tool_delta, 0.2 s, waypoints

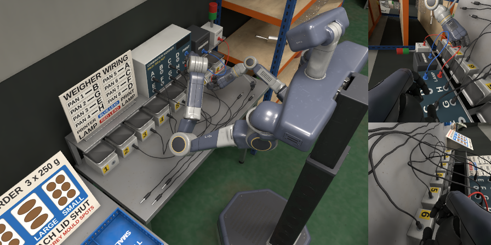R 155 1144 1321, -54 71 46, -65 0 -76, 10, tips 18 29 107, 18 65 108, 6 44 74, -10 40 66, -21 39 59. L 1 892 1140, -58 71 41, -58 0 -81, 11, tips 18 -29 106, 18 -66 107, 6 -44 74, -10 -40 66, -22 -39 60. Base. Camera 1236, 0 74 68, 100 1 0

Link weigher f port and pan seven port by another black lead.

R514487459505500505503t500498500i500502500m500500500r500500499l501500499 L550540458496500496503t500501500i500499501m500500500r500500500l500500500 B500500500
